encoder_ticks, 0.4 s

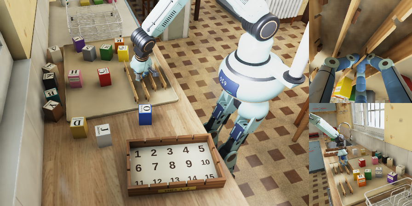R joints 6 38 96 -28 46 23, 515 -140 42, -5 -34 -94, 99 -16 0, 1, tips 0 -11 147, 5 4 146, -6 4 145. Torso joints 322. Base. Camera 863 754 764, -31 -66 -68, -90 43 0
2115,2482,3146,1734,2572,2312,1,0,-11,147,5,4,146,-6,4,145,322,0,0,2048

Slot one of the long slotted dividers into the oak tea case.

2116,2463,3144,1743,2590,2299,36,0,18,127,-26,-15,115,26,-15,115,322,0,0,2048
